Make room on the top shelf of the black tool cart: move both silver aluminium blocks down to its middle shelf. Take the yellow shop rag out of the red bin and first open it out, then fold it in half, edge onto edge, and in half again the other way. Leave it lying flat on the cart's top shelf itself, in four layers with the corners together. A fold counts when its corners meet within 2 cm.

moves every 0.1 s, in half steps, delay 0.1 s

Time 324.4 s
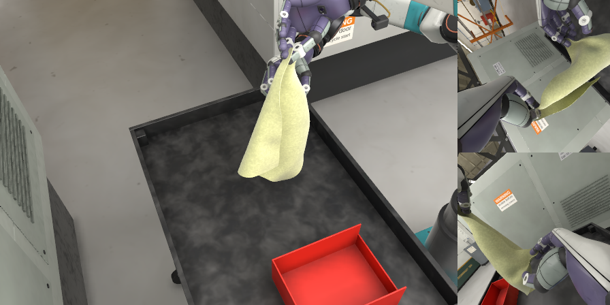C548 R518653424504534406400501496036t515522622i521573623m504573623r487573619l472576608e575664540 L515612402454530416582479447000t514456622i521446621m503452623r488452619l472450606e606587365

R503500499
hold
hold
Rt508504501i501507500m500502501
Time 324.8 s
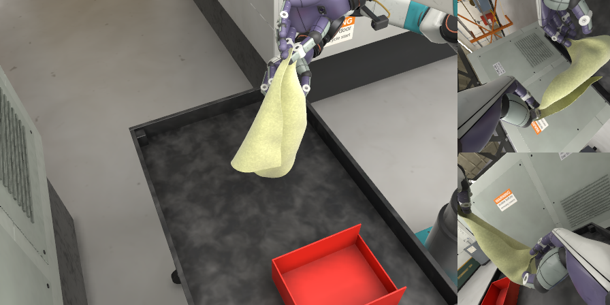C548 R518653424504534406400501496036t515522622i521573623m504573623r487573619l472576608e575664540 L515612402454530416582479448000t514456622i521446621m503452623r488452619l472450606e606587365

Rt532518497i502523498m500517502r500508501l499501500
Rt549538485i504546487m500537500r499524500l496510498
Rt544555468i505554474m500563482r497550488l491529489
Rt515562457i503539477m500553478r495557474l490537480
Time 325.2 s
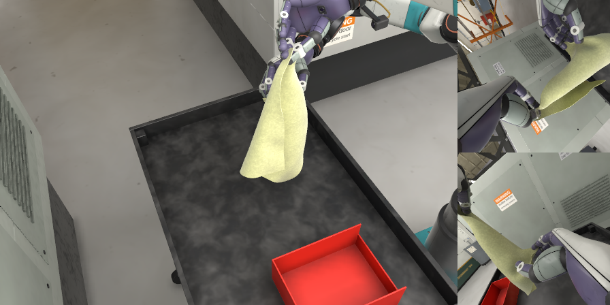C548 R518654424504534406400501496043t557546616i524607617m504600625r487590620l470582607e575664540 L515612402454530416582479448000t514456622i521446621m503452623r488452619l472450606e606587365

Rt491548465m500533481l493530479
Rt489525481i501507493r498518485l497516486
Rt491509494i501501499m501500500
Rt495496507i502493507m500470517r501489510l500499501
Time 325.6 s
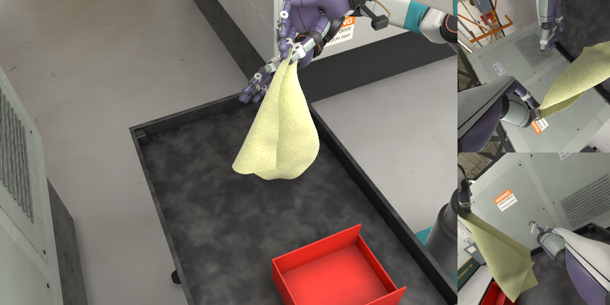C548 R518653424504534406400501496024t561601575i526637597m504645603r482639595l461617585e575664540 L515612402454530416582479448000t514456622i521446621m503452623r488452619l472450606e606587365

Rt490488514i502486512m501419514r503446524l502474517
Rt483481517i502482514m501399484r507403502l511435513
Rt478484512i501481512m501419455r508405467l518420485
Rt483488505m501461455r506441450l515439466
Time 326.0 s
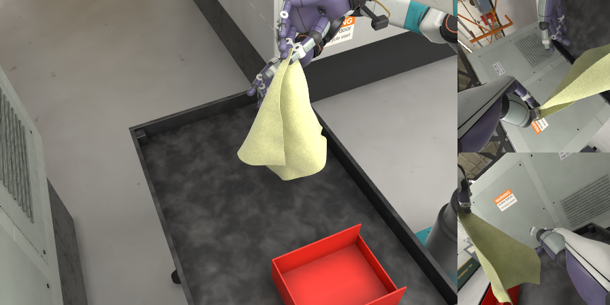C548 R518654424504534406400501496000t546588591i529621610m505551610r487563614l469573603e575664540 L515612402454530416582479448000t514456622i521446621m503452623r488452619l472450606e606587365

Rt490495502r503480464l511474470
Rt498497501i500497501m500498491
Rt500498501r500499497
Rt501498500r500500499l502500497
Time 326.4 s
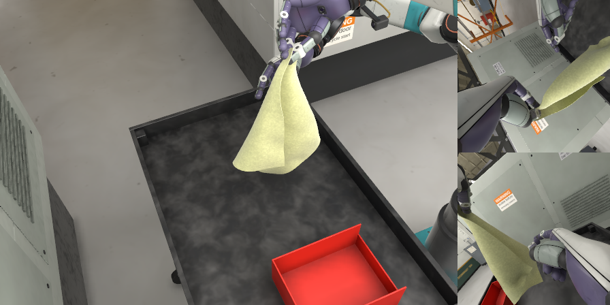C548 R518654424504534406400501496000t532580595i529610615m506529575r492526569l480529570e575664540 L515612402454530416582479448000t514456622i521446621m503452623r488452619l472450606e606587365

hold
hold
Rl501499497
hold
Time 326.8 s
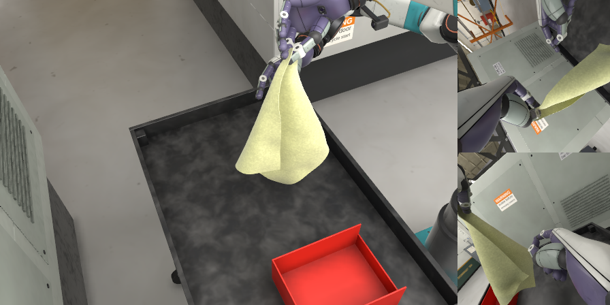C548 R518654424504534406400501496000t533578594i529610615m505529574r492526568l481529568e575664540 L515612402454530416582479448000t514456622i521446621m503452623r488452619l472450606e606587365

hold
Rl501500498
hold
hold
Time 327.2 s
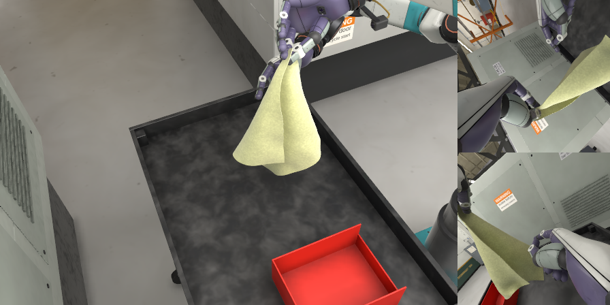C548 R518654424504534406400501496000t533578594i529610615m505529574r492526568l481528565e576664540 L514612402454530416582479447000t514456622i521446621m503452623r488452619l472450606e606587365

hold
hold
hold
L501498498
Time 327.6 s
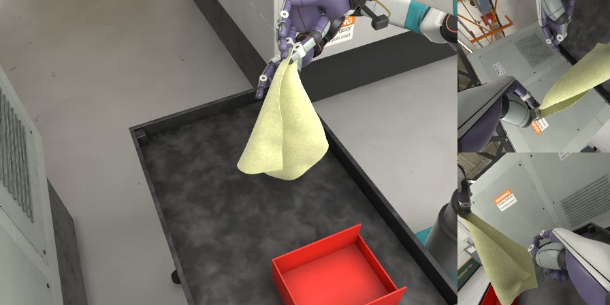C548 R518654424504534406400501496000t533578594i529610615m505529574r492526568l481528565e576664540 L515612403454530416582479447000t514456622i521446621m503452623r488452619l472450606e606587365

hold
hold
hold
hold
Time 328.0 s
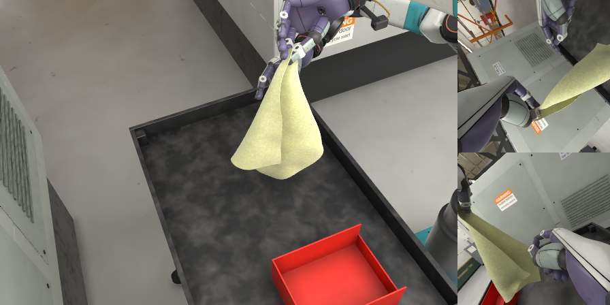C548 R518654424504534406400501496000t533578594i529610615m505529574r492526568l481528565e575665540 L515612402455530416583479448000t514456622i521446621m503452623r488452619l472450606e606587365

hold
hold
hold
hold
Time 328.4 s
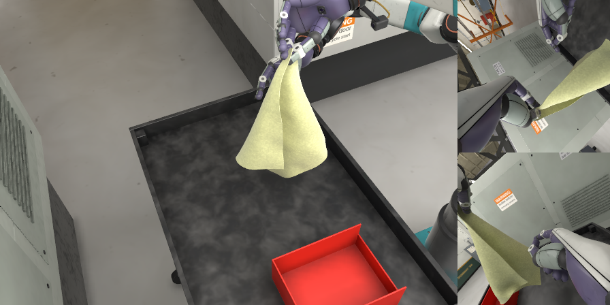C548 R518653424504534406400501496000t533578594i529610615m505529574r492526568l481528565e575665540 L515612402455530416583479448000t514456622i521446621m503452623r488452619l472450606e606587365

hold
hold
hold
hold
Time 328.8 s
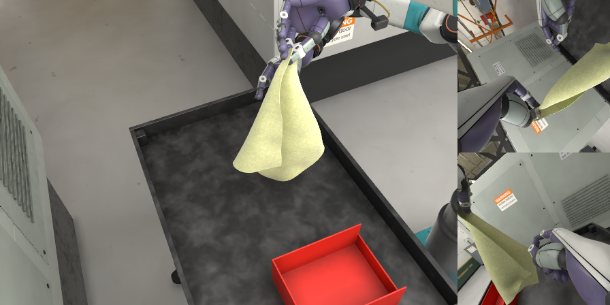C548 R518654424504534406400501496000t533578594i529610615m505529574r492526568l481528565e575665540 L515612402455530416583479448000t514456622i521446621m503452623r488452619l472450606e606587365

hold
hold
hold
hold
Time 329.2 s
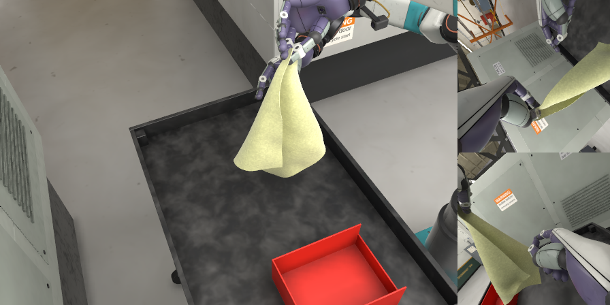C548 R518654424504534406400501496000t533578594i529610615m505529574r492526568l481528565e575665540 L515612402455530416583479448000t514456622i521446621m503452623r488452619l472450606e606587365

Rt499493507i499499501m500501505r499500501
Rt496469523i496497502m500507522r499501515l500501503
Rt491439529i494495503m499535544r497521542l498510526
Rt486428521i494495503m499565543r495553551l493539540
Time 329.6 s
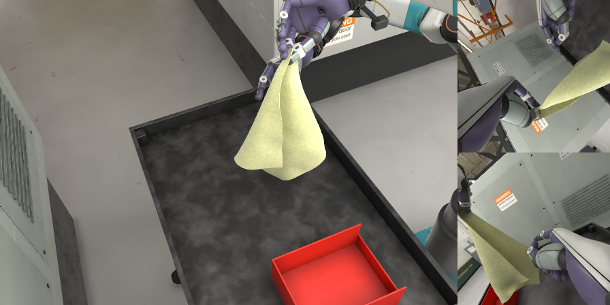C548 R518654424504534406400501496000t531562610i526608617m506533588r491526577l481529567e575665540 L515612402455530416583479448000t514456622i521446621m503452623r488452619l472450606e606587365

Rt487443507m499559526r497574534l489562531
Rt490465498m499542506r499553512l493560509
Rm500520499r500528499l500534496
Rr500512497l501513495
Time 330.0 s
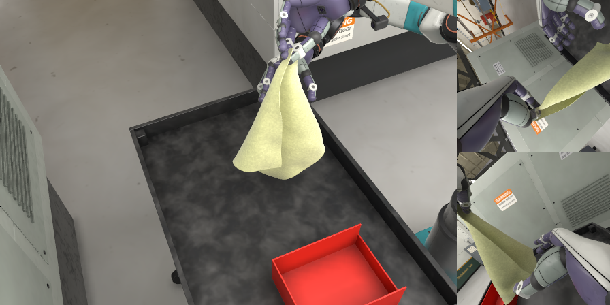C548 R518654424504534406400501496092t517494623i522604619m504599624r488596622l471591603e575665540 L515612402455530416583479448000t514456622i521446621m503452623r488452619l472450606e606587365

Rm500504499l501505498
hold
Rl500503499
Rl500503499
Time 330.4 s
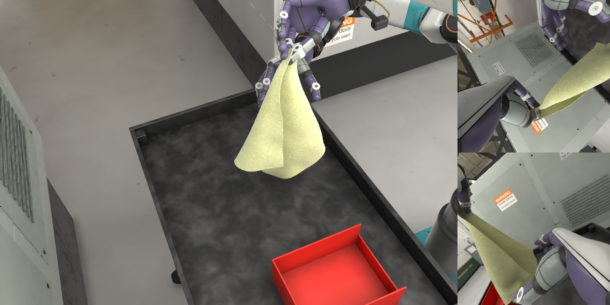C548 R518654424504534406400501496093t515490622i522604619m504605623r487605620l472599600e575665540 L515612402455530416583479448000t514456622i521446621m503452623r488452619l472450606e606587365

hold
hold
hold
hold
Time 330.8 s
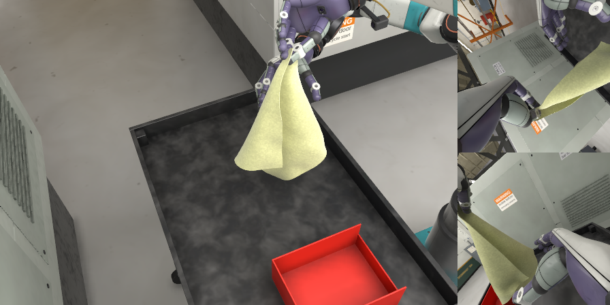C548 R518653424504534406400501496093t515490622i522604619m504605623r487605620l472602598e575665540 L515612402455530416583479448000t514456622i521446621m503452623r488452619l472450606e606587365

hold
hold
hold
hold
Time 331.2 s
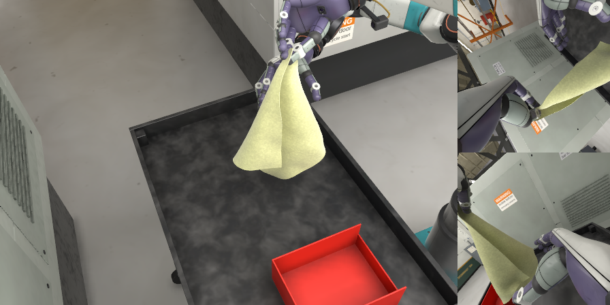C548 R518653424504534406400501496093t515490622i522604619m504605623r487605620l472602598e575665540 L515612402455530416583479448000t514456622i521446621m503452623r488452619l472450606e606587365

hold
hold
hold
hold
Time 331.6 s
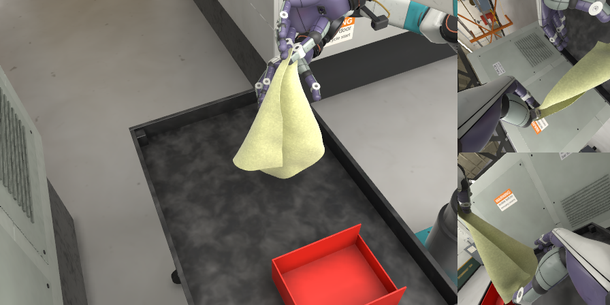C548 R518653424504534406400501496093t515490622i522604619m504605623r487605620l472602598e575665540 L515612402455530416583479448000t514456622i521446621m503452623r488452619l472450606e606587365

hold
hold
hold
hold
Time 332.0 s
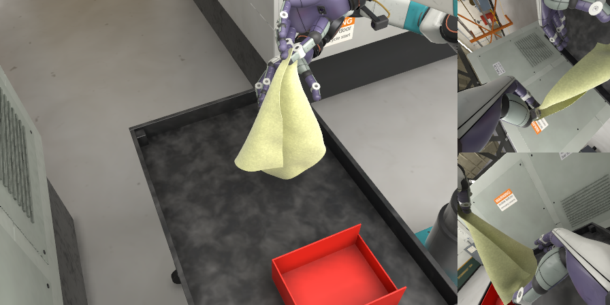C548 R518653424504534406400501496093t515490622i522604619m504605623r487605620l472602598e575665540 L515612402455530416583479448000t514456622i521446621m503452623r488452619l472450606e606587365

hold
hold
hold
hold
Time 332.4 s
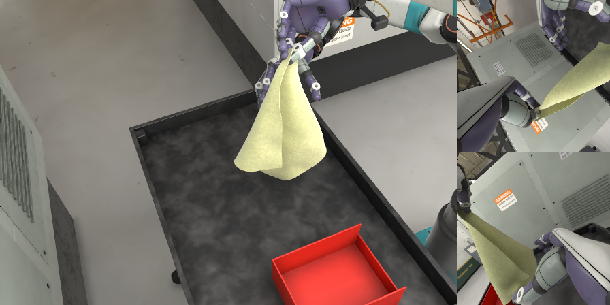C548 R518653424504534406400501496093t515490622i522604619m504605623r487605620l472602598e575665540 L515612402455530416583479448000t514456622i521446621m503452623r488452619l472450606e606587365

hold
hold
hold
hold
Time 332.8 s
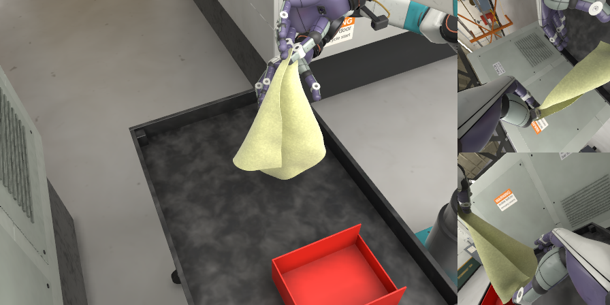C548 R518653424504534406400501496093t515490622i522604619m504605623r487605620l472602598e575665540 L515612402455530416583479448000t514456622i521446621m503452623r488452619l472450606e606587365

hold
hold
hold
hold
hold
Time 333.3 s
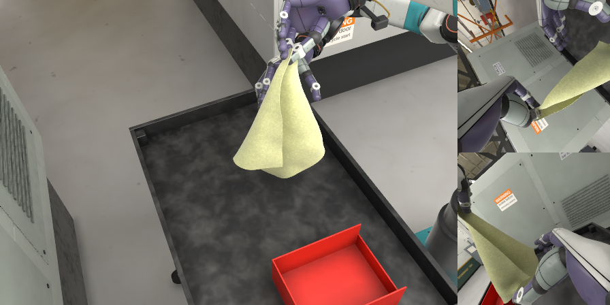C548 R518653424504534406400501496093t515490622i522604619m504605623r487605620l472602598e575665540 L515612402455530416583479448000t514456622i521446621m503452623r488452619l472450606e606587365

hold
hold
hold
hold
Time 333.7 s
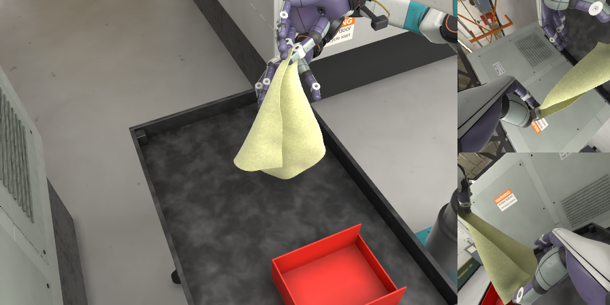C548 R518654424504534406400501496093t515490622i522604619m504605623r487605620l472602598e575665540 L515612402455530416583479448000t514456622i521446621m503452623r488452619l472450606e606587365

hold
hold
R502500501500498500500t500502500i500498501m500497500r500498500l500498501
R500500500499494502500t500506500i500495502m500494500r500494500l500496502
R496502498500490500500t500509499i499492502m500491500r500491499l500494503
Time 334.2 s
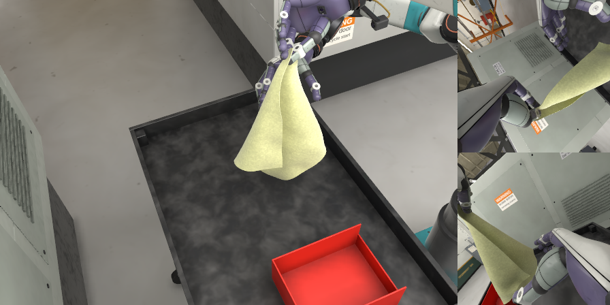C548 R518654424506534406400500494093t515492622i522602620m504602623r488602620l472600599e575665540 L515612402454530416582479448000t514456622i521446621m503452623r488452619l472450606e606587365

R497504496500486500500t500511500i499490503m500490500r500490499l500494503
R498504495500484500500t500510500i500490502m500489500r500490499
R494504495500482500500t500510500m500489500r500490500l500495502
R491506496498480499500t500510500i500493501m500489500r500490500l500494502
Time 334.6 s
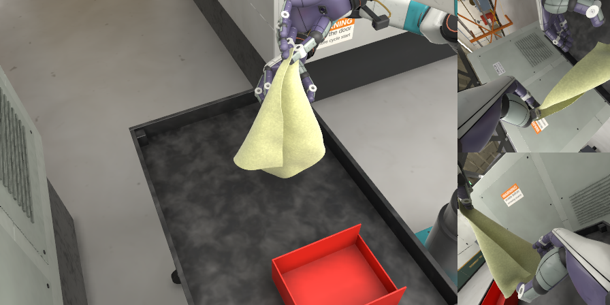C548 R517655423518534408402501481069t515505622i521590622m504589623r488590619l472593603e573666538 L515612402455530416582479448000t514456622i521446621m503452623r488452619l472450606e606587365

R493506496498478499500t500508500i500492501m500489500r500489500l500494502
R494506495499478502500t500507500i500489500m500489500r500489500
R495506493499478502500t500505500i500489500m500490500r500489500l501497501
R493506492498478499500t500505500i500491500m500495500r500495500l501497501
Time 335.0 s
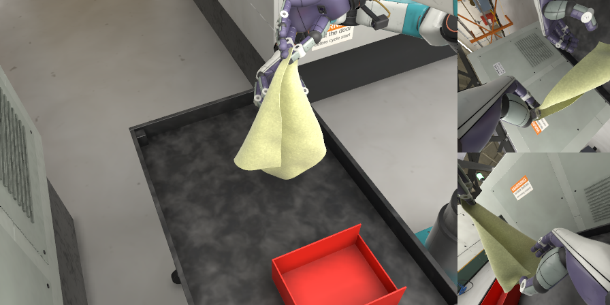C548 R516656422533533412406500465047t515514622i521578623m504575623r488576619l472587605e570671534 L515612403454530416582479447000t514456622i521446621m503452623r488452619l472450606e606587365

R493506492498476499500t500506500i500496500m500496500r500496500l500496501 L501498498
R495506493500476500500t500507500i500496500l500496502
R495504493500478500500t500499500i500496500l500494502
R495504491499480502500t500505498i500493499m500497499l500492502
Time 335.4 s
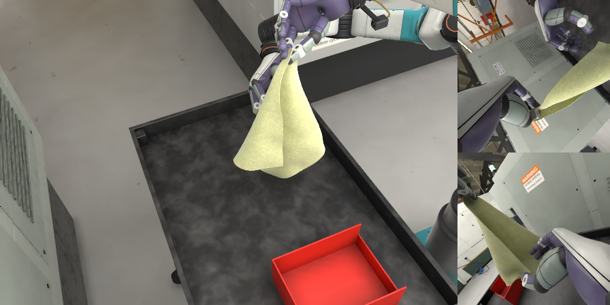C548 R515658420549532419414500449036t515521622i521572623m504571623r488572619l472582606e565677526 L515612402454530416582479448000t514456622i521446621m503452623r488452619l472450606e606587365

R498506490499480502500t500501500i500499500m499500500l500503499
R498508490500484500500t500503500i500500499m499500500l500503499
R501506489500486500500t500508499i500498500m500499500l501500500
R505506489500490500500t500501500i500502500m501501500l500497501
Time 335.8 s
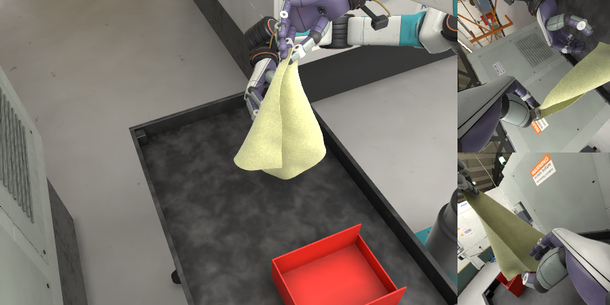C548 R515659418559532426422500438031t515524622i521569622m503571623r488572619l472582606e561680520 L515612402455530416582479448000t514456622i521446621m503452623r488452619l472450606e606587365

R509506487498492499500l500494501
R512506484l500494501
R516508481
R516508481
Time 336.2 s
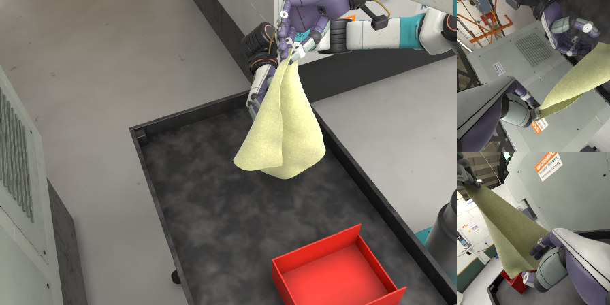C548 R517661415562531428424500435033t515523622i521572623m504572623r488572619l472575608e560682518 L515612402455530416582479448000t514456622i521446621m503452623r488452619l472450606e606587365

R516506481
R515506483
R514506485
R509502491
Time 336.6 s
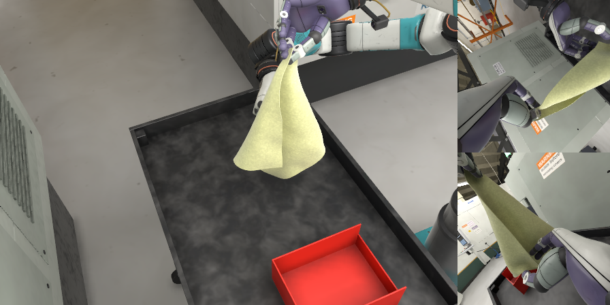C548 R520663411561531427424499435033t515523622i521572623m504572623r488572619l473574608e560683517 L515612402455530416582479448000t514456622i521446621m503452623r488452619l472450606e606587365

R504500497
hold
hold
hold
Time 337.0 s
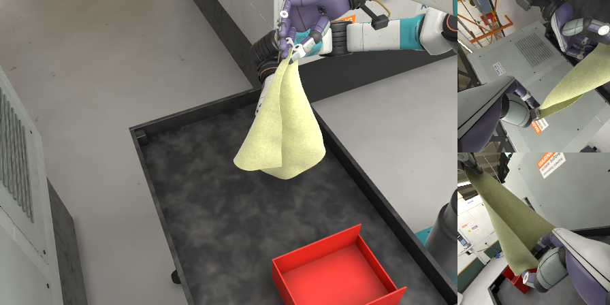C548 R521663411561531427424499435033t515523622i521572623m504572623r488572619l473574608e560683517 L515612403454530416582479447000t514456622i521446621m503452623r488452619l472450606e606587365

R500500500 L501500498
R501500498 L501500498
hold
hold
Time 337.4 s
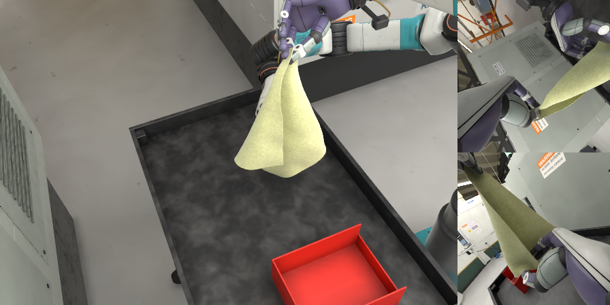C548 R521663411561531428424499435033t515523622i521572623m504572623r488572619l473574608e560683517 L515612402455530416582479448000t514456622i521446621m503452623r488452619l472450606e606587365

L500498500
R501498503 L502498501
hold
hold
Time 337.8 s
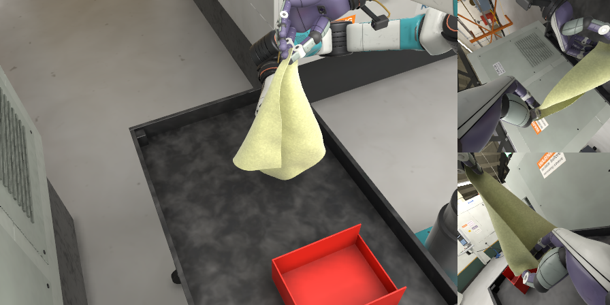C548 R521663411561531427424499435033t515523622i521572623m504572623r488572619l473574608e560683517 L515612402455530416582479448000t514456622i521446621m503452623r488452619l472450606e606587365

hold
hold
hold
hold
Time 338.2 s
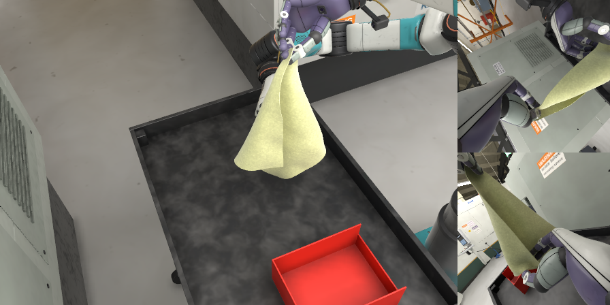C548 R521663411561531427424499435033t515523622i521572623m504572623r488572619l473574608e560683517 L515612402455530416582479448000t514456622i521446621m503452623r488452619l472450606e606587365

hold
hold
hold
hold
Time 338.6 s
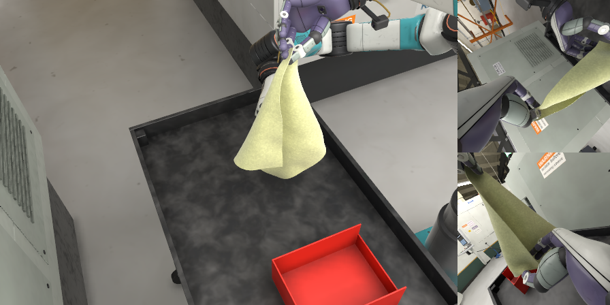C548 R521663411561531427424499435033t515523622i521572623m504572623r488572619l473574608e560683517 L515612402455530416582479448000t514456622i521446621m503452623r488452619l472450606e606587365

hold
hold
R500496500
R501492498t500501500m500499500r500499500
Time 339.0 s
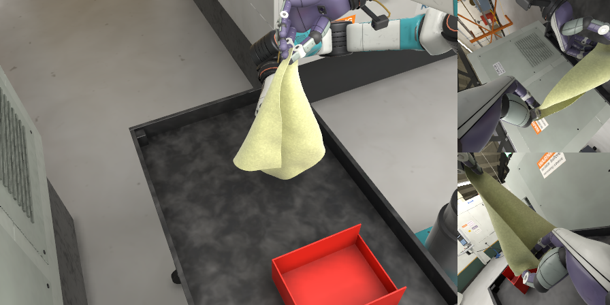C548 R521663411561531427424499435033t515523622i521572623m504572623r488572619l473574608e560683517 L515612402455530416582479448000t514456622i521446621m503452623r488452619l472450606e606587365

Rt500505500i500497500m500495500r500495500l500497500
R500496500
R500498500t500504500i500497500m500495500r500495500l500496500
Rt500504500i500497500m500495500r500495500l500496500
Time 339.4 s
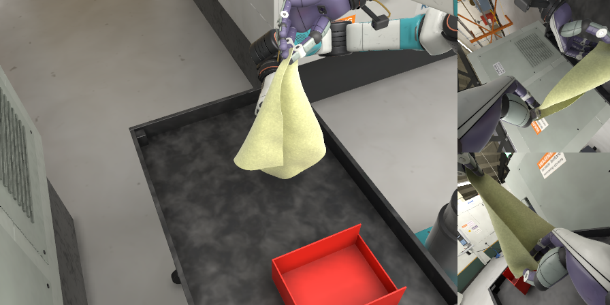C548 R521662411561531427424499435025t515528622i521569623m504567623r488567619l472571608e560683517 L515612402455530416582479448000t514456622i521446621m503452623r488452619l472450606e606587365

Rt500504500i500497500m500495500r500495500l500495500
Ri500496500m500495500r500495500l500495500
Rt499504500i500496500m500495500r500495500l500495500
Rt499504500i500496500m500495500r500495500l500495500
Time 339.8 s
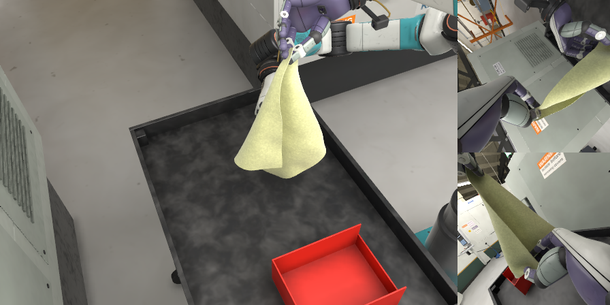C548 R521662411561531427424499435016t515532622i521564623m504560623r488561619l472564608e560683517 L515612402455530416582479448000t514456622i521446621m503452623r488452619l472450606e606587365

Rt500504500i500496499m500495500r500495500l500495500
Rt500504500i500496499m499495500r500495500l500495500
Rt500504500m499495500r500495500l500494499
Rt500504500i500499500m500495500r500496500l500494499
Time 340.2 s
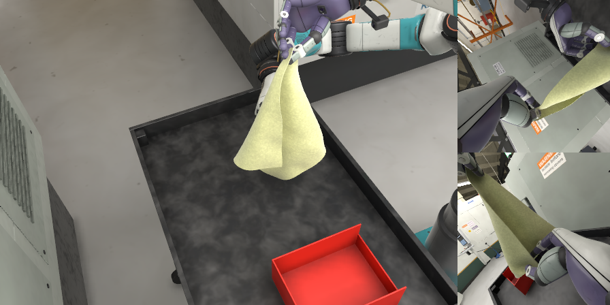C548 R521662411561531427424499435005t515537622i521560622m504554623r488554619l472558608e560683517 L515612402455530416582479448000t514456622i521446621m503452623r488452619l472450606e606587365

Rt500504500i500501500r500497500
Rt500504500i500501500l500499500
Rt500505500m500496500r500496500
Rt500505500r500496500
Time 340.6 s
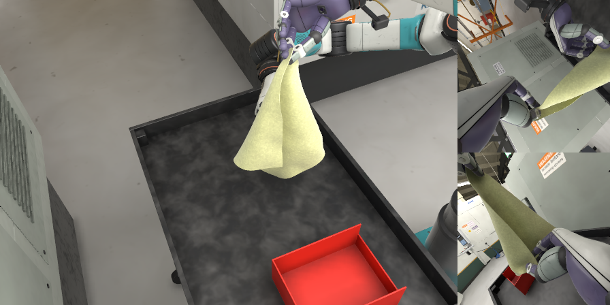C548 R521662411561531427424499435000t515541622i521560622m504551623r488551620l472554607e560683517 L515612402455530416582479448000t514456622i521446621m503452623r488452619l472450606e606587365

Rt500506500l500496499
Rt500506499
Rt499506499l501496499
hold
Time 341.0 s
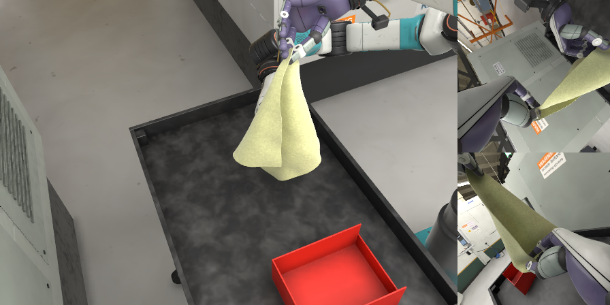C548 R521662411561531427424499435000t516543623i521561622m504551625r488548619l472551606e560683517 L515612402455530416582479448000t514456622i521446621m503452623r488452619l472450606e606587365

Rt500509496i500502500m501494497r500503500l500503501
Rt501517492i500497499m501491496l500502501
Rt502523488i499492498m501489495r500502500
Rt501520489m501490495
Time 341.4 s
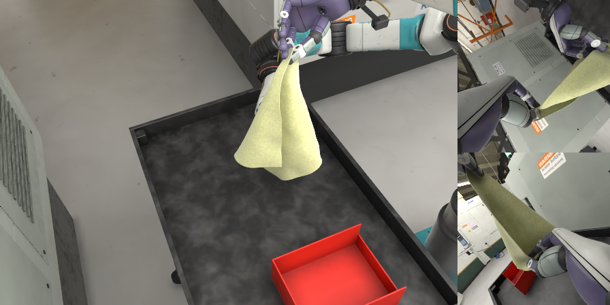C548 R521662411561531427424499435000t518549621i521562622m504549624r488550619l472552607e560683517 L515612402455530416582479448000t514456622i521446621m503452623r488452619l472450606e606587365

hold
Rt500516491
hold
hold
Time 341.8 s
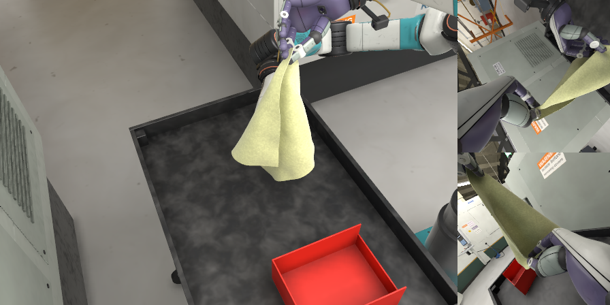C548 R521662411561531427424499435000t518550620i521563622m504547623r488550619l472552607e560683517 L515612402455530416582479448000t514456622i521446621m503452623r488452619l472450606e606587365

hold
hold
R502500501
hold
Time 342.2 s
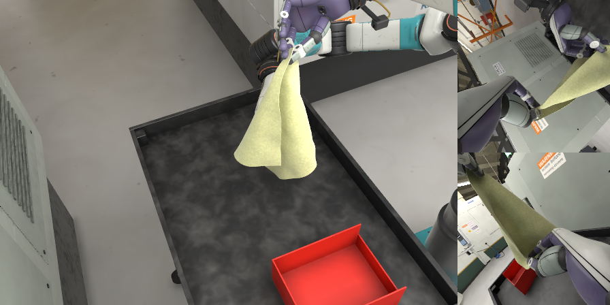C548 R521662411561531427424499435000t518550620i521563622m504547623r488550619l472552607e560683517 L515612402455530416582479448000t514456622i521446621m503452623r488452619l472450606e606587365

hold
hold
hold
hold
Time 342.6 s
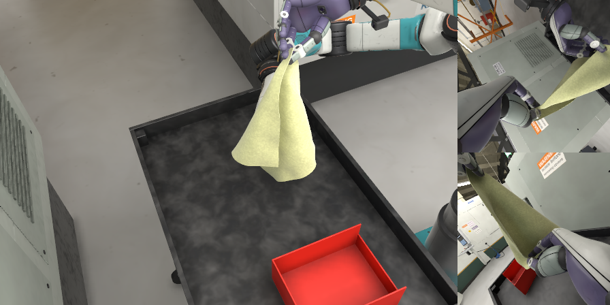C548 R521662411561531427424499435000t518550620i521563622m504547623r488550619l472552607e560683517 L515612402455530416582479448000t514456622i521446621m503452623r488452619l472450606e606587365

hold
hold
hold
hold
